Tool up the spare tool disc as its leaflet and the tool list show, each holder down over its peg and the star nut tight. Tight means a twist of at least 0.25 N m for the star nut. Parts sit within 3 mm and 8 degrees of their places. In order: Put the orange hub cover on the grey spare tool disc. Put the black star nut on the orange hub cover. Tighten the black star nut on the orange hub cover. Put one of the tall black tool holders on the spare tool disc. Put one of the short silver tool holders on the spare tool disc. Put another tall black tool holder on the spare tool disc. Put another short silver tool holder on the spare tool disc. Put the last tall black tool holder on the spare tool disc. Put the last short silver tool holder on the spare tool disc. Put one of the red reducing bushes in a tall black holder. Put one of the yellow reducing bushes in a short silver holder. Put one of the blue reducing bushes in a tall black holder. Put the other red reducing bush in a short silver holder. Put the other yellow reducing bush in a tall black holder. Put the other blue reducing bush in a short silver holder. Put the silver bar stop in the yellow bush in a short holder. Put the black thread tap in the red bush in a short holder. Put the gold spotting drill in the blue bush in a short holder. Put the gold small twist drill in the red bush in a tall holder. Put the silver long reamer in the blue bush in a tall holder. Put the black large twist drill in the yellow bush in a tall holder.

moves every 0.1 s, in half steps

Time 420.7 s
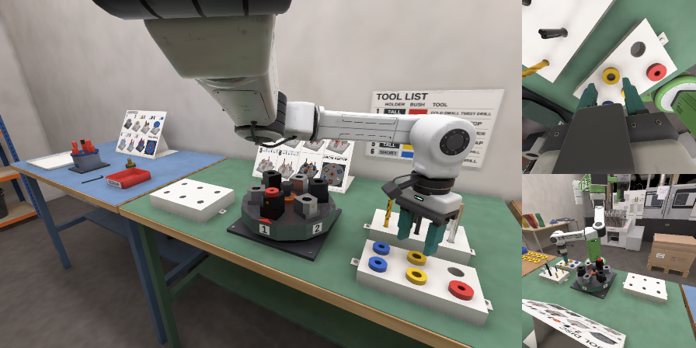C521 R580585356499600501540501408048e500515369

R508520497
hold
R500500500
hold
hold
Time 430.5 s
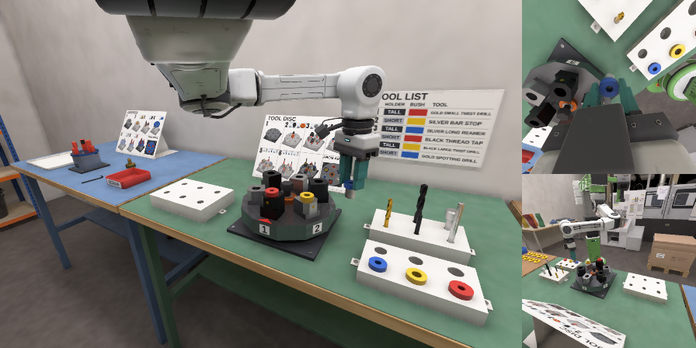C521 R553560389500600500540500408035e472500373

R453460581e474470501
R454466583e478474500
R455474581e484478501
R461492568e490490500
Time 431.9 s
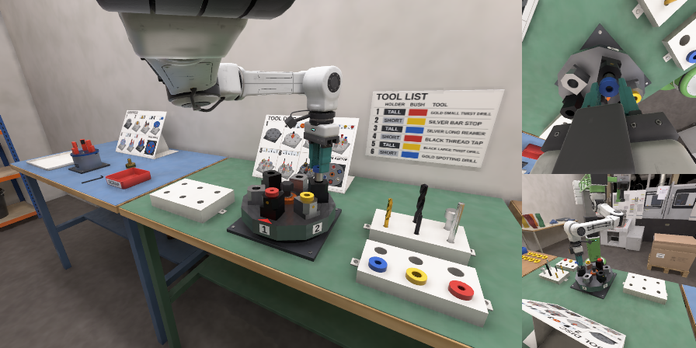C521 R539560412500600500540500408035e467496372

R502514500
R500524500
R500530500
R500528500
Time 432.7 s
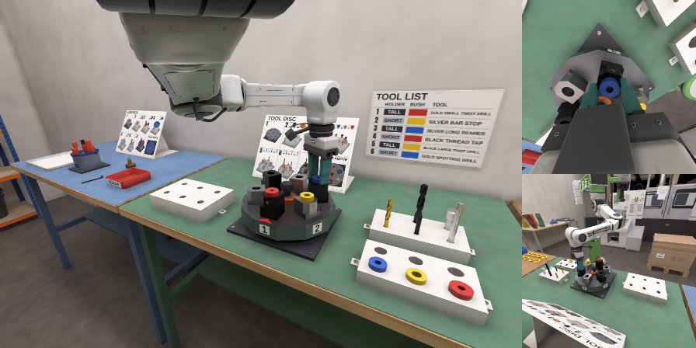C521 R540568412500600500540500408046e468501371

hold
hold
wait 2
R502474498
R505450493e495470507
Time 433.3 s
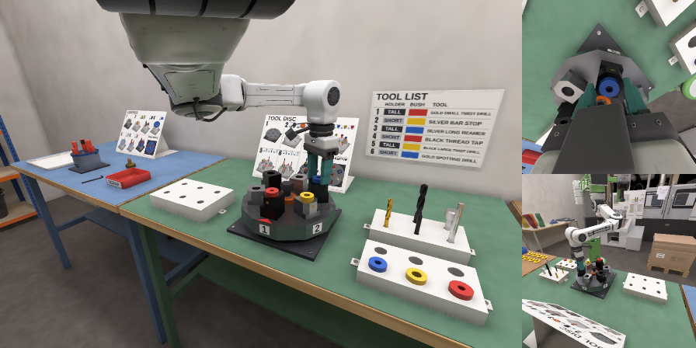C521 R540566412500600500540500408051e468500371

R514446477e495466507
R527456455500500500497
R541474432
R553492418
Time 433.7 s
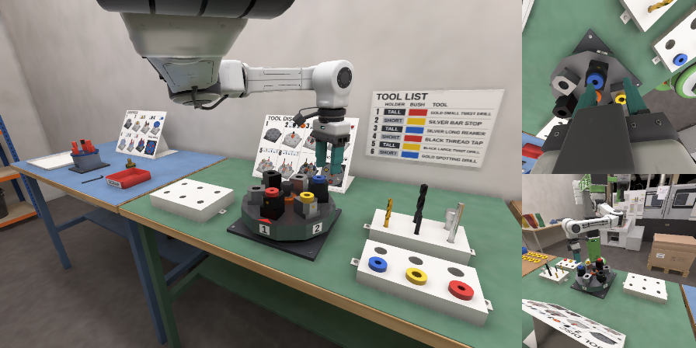C521 R545557403500600501540501408051e468496373

R555508411
R555516411e533514504
R553522411e541514505
R554526413e543522503
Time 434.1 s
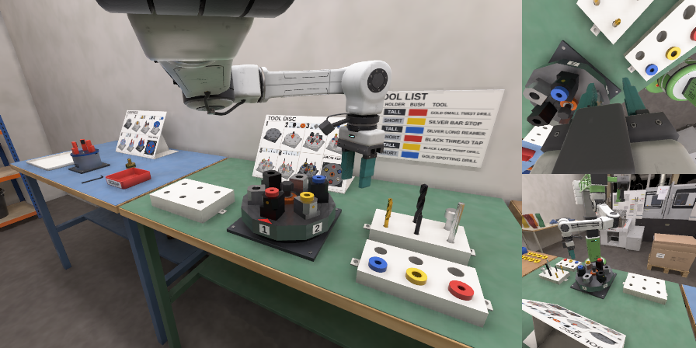C521 R557560384500600501540501408048e475499373

R554530413e549528500
R554530413e553528499
R552532414e556528496
R552534414e560530494
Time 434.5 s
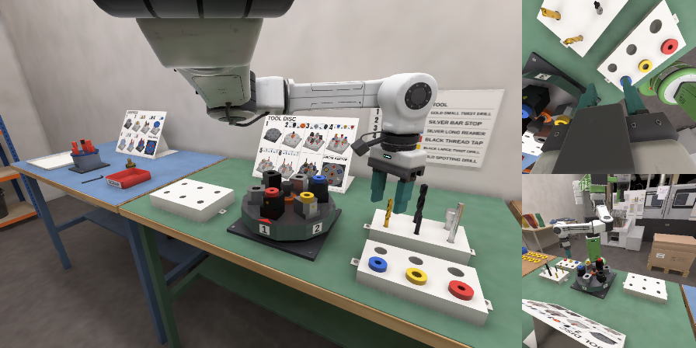C521 R569567365500600500540500408048e487505373

R552534416e563530491
R550538416e565532487
R551540418e566532482
R549544420e567534478
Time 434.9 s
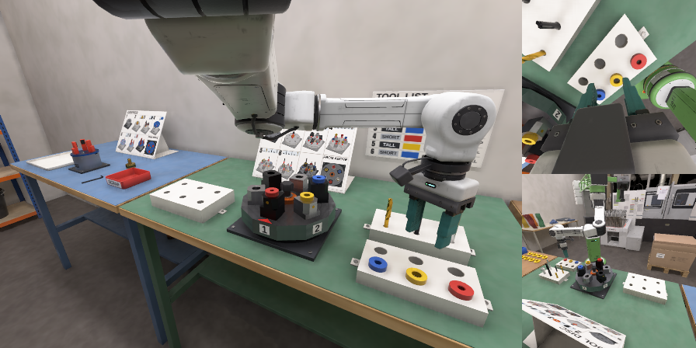C521 R580575347500600500540500408048e501512370

R542548430e559532477
R535548443
R524544461
R511534480
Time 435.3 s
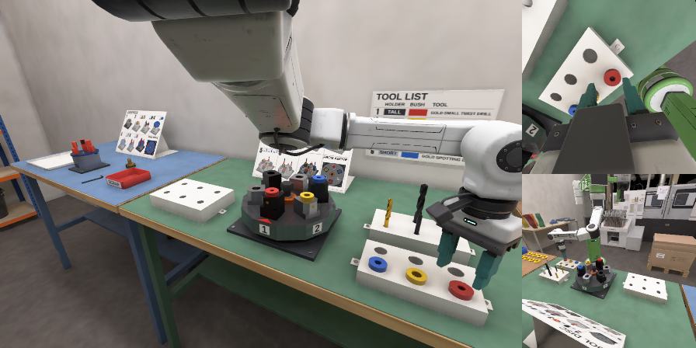C521 R588586334500600500540500408048e512518366

R503518495
hold
hold
R500500500
R500502500
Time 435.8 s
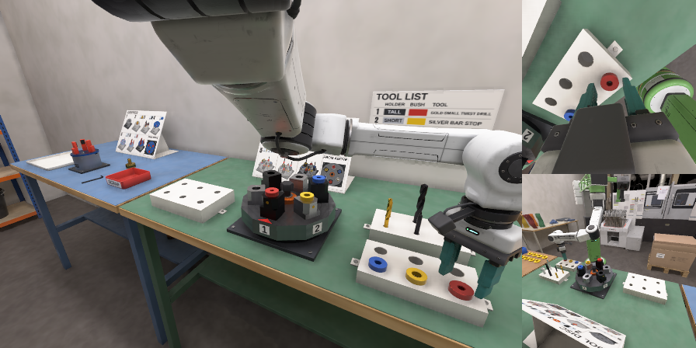C521 R588588334500600500540500408048e512520365

R500512498
R500522498
R502522500
R502518500
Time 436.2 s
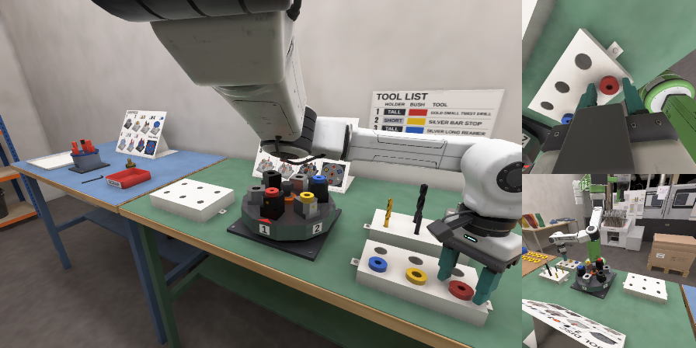C521 R588592334500600500540500408048e512522364

R500510498
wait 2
R500500500500500500460
R500500500500500500460
R500500500500500500460
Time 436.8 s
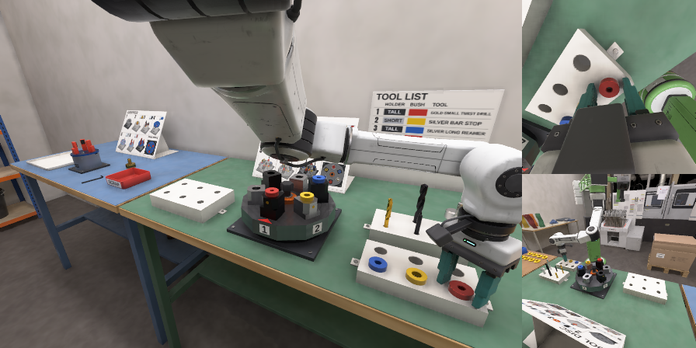C521 R588593333500600500540500408048e512522363

hold
R500498500500500500460
R500498500500500500464
R500494500
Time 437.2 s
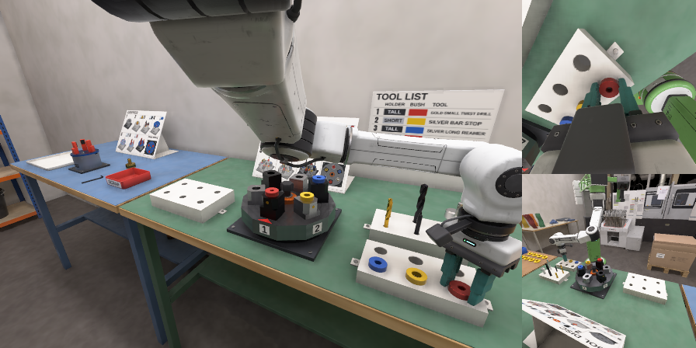C521 R588593334500600500540500408036e512522363

R502472500
R500446500e504472513
R497430505e500464520
R491426516e492462522
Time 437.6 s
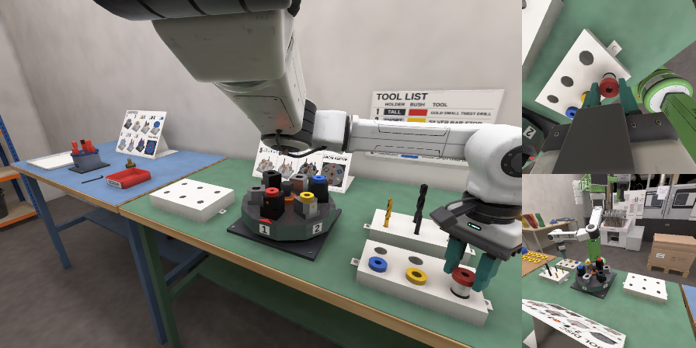C521 R588584334500600500540500408035e512517366

R475430541
R461436566
R451448582
R446456587e428464521
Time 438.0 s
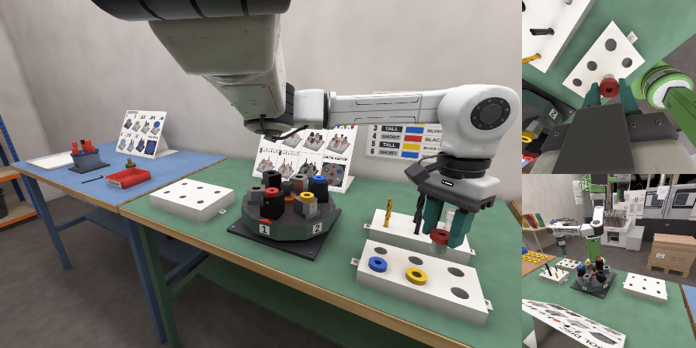C521 R581570347500600500540500408035e501510371

R445462591e428464517
R445466591e433466512
R445470593
R443472593
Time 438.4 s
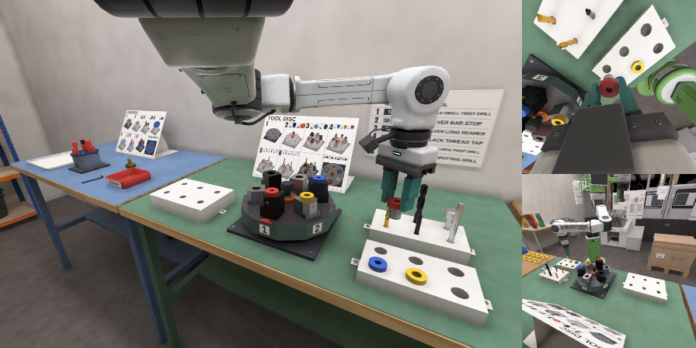C521 R569563366500600500540500408035e486503374

R443472593
R443474593e447474499
R443478593e455472500
R444478595e461474499
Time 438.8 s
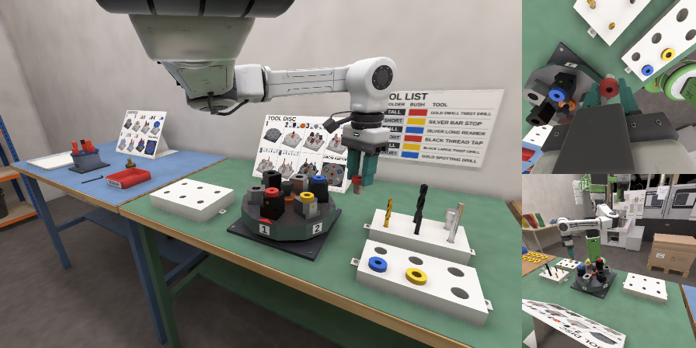C521 R556558387500600500540500408035e475498374

R444480595e467480498
R444480595e471480497
R441486594e479484498
R441490594e488484500
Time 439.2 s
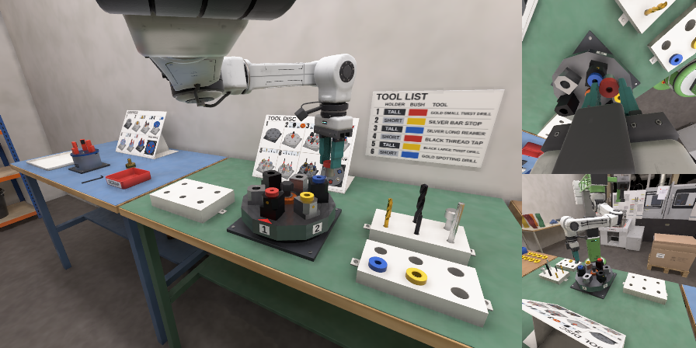C521 R543554408500600500540500408035e469494373

R444498595e496490501
R445506593e505492503
R451522580
R460536564
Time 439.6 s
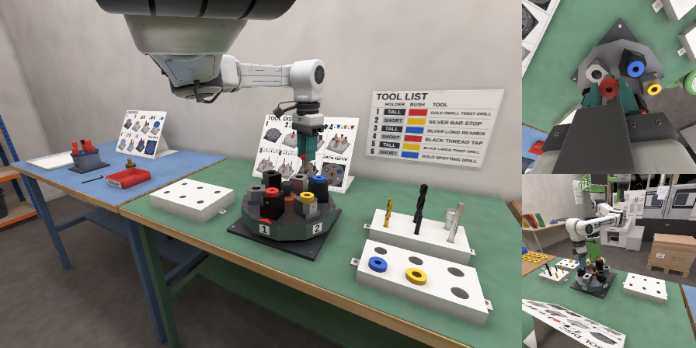C521 R531556427500600500540500408035e469493373

R478542538
R492540514
R502524500
R502508498
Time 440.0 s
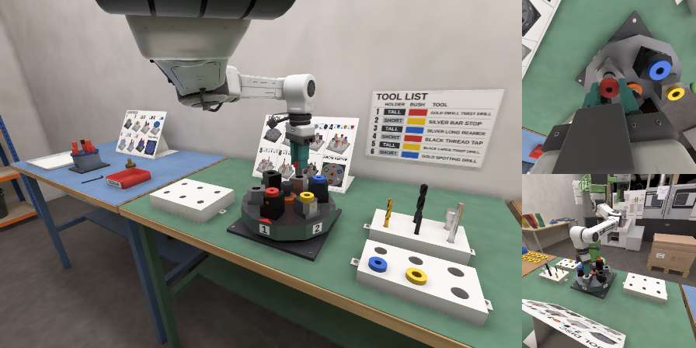C521 R528564432500600500540500408035e471496373

hold
hold
R500506500
R500514500
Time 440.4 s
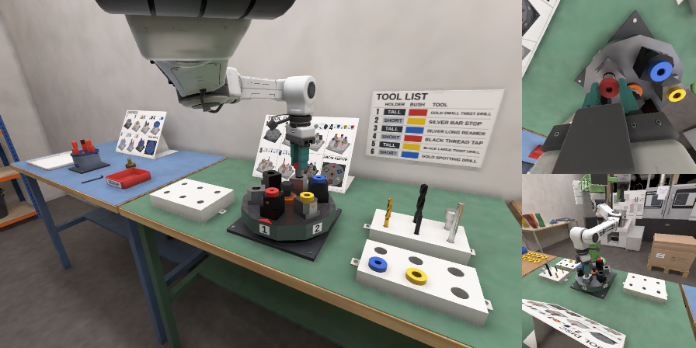C521 R528565432500600500540500408035e471497373

R500524500
R500530500
R500530500
R500524498500500500516
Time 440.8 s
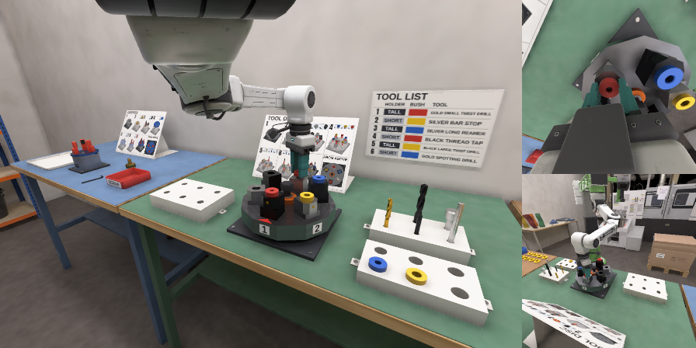C521 R529571432500600500540500408035e473500373

R500512500
R500504500
hold
hold
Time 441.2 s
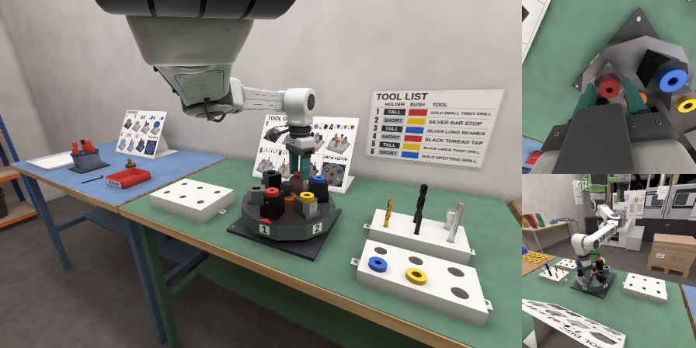C521 R529573433500600500540500408051e473501372

hold
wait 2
R502472498e492480503
R505448491
R515440469
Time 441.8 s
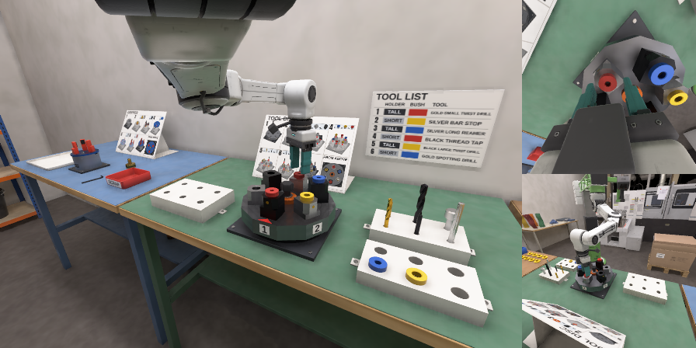C521 R529567432500600501540500408051e472498373

R528452442500500500497
R539468420
R547488407e483498495
R549502400
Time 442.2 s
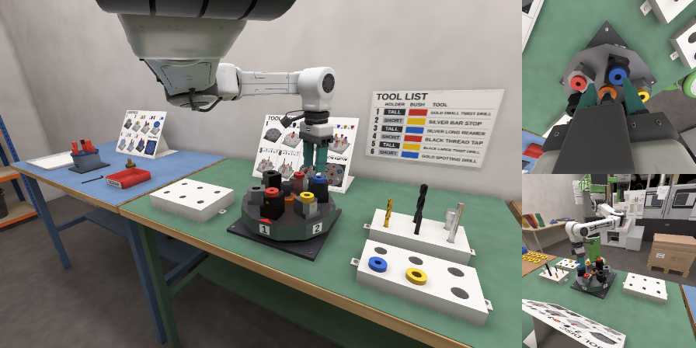C521 R538560413500600501540501408048e467496372

R549510400
R551516400
R551518400498500500500e520520500
R549520400e522520500
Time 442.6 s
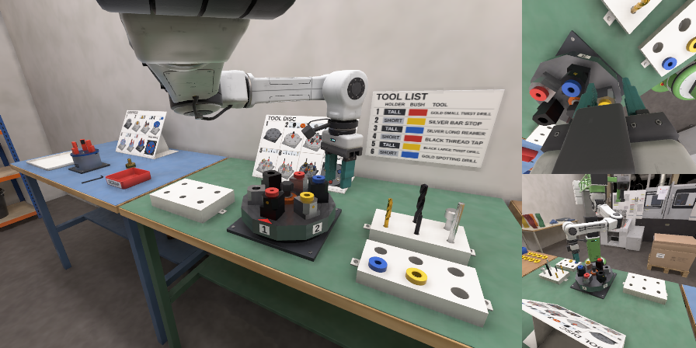C521 R548563394500600501540501408048e468500371

R548522402e531524501
R548526402e535526500
R548528402e540530499
R548528404e546530498
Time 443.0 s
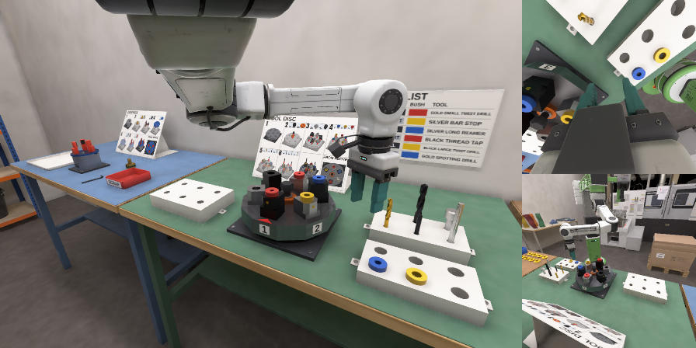C521 R559569371500600501540501408048e476506371

R548532404e552532497
R547538407e556534494
R545542409e557538490
R541548420e554540484
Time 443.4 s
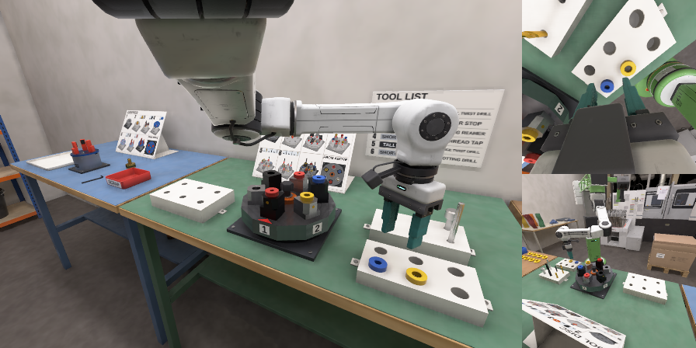C521 R569578351500600500540500408048e488513370

R533554433e546538482
R519550458
R509540480
R503522495
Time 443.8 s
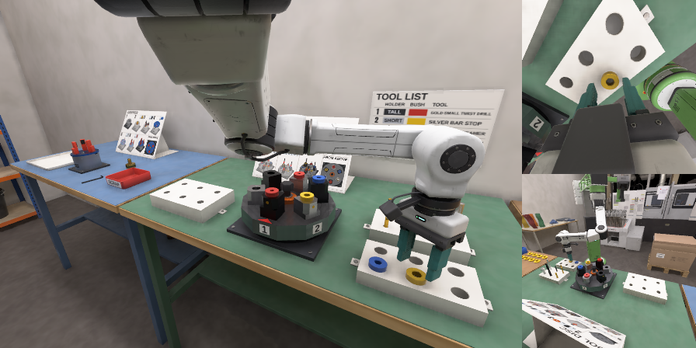C521 R573588343500600500540500408048e494520367

hold
R500498500
hold
R500500500
R502510500
